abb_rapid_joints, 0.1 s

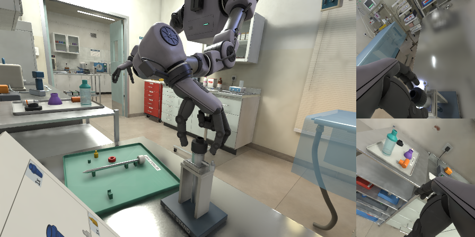R joints -41 61 132 14 -48 51, 344 -388 240, 0 0 -100, 100 0 0, 96, tips 15 -12 123, 26 105 124, 5 106 125, -16 106 122, -40 102 103. L joints 32 16 54 -20 -104 114, 486 517 181, 0 0 -100, 60 -80 0, 48, tips 15 -15 124, 23 -78 126, 5 -78 125, -11 -40 66, -27 -38 59. Torso joints 626. Base. Camera 735 779 327, -57 -78 -26, -82 57 7
T_ROB_R: MoveAbsJ [-41.1,61.1,131.7,14.0,-48.4,51.2], vmax, fine, tool0;
T_ROB_R: g_MoveTo 96.0;
T_ROB_R: Set_thumb [15.0,-12.0,123.1];
T_ROB_R: Set_index [25.9,105.4,124.4];
T_ROB_R: Set_middle [5.0,106.2,125.3];
T_ROB_R: Set_ring [-16.1,106.2,121.7];
T_ROB_R: Set_little [-39.7,102.0,103.2];
T_ROB_L: MoveAbsJ [32.1,15.8,54.2,-20.1,-104.3,114.3], vmax, fine, tool0;
T_ROB_L: g_MoveTo 47.9;
T_ROB_L: Set_thumb [15.2,-15.4,124.0];
T_ROB_L: Set_index [23.3,-78.4,125.7];
T_ROB_L: Set_middle [5.0,-78.3,125.3];
T_ROB_L: Set_ring [-11.3,-40.1,65.7];
T_ROB_L: Set_little [-27.1,-38.0,59.0];
Set_torso [626.4];
Set_base [0.0,0.0,0.0];

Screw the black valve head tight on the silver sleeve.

T_ROB_L: MoveAbsJ [32.1,15.8,54.3,-20.2,-104.3,114.1], vmax, fine, tool0;
T_ROB_L: g_MoveTo 44.7;
T_ROB_L: Set_thumb [15.2,-17.4,124.0];
T_ROB_L: Set_index [23.3,-75.4,125.7];
T_ROB_L: Set_middle [5.0,-76.3,125.3];
T_ROB_L: Set_ring [-11.4,-40.1,65.8];
T_ROB_L: Set_little [-27.2,-38.0,59.1];
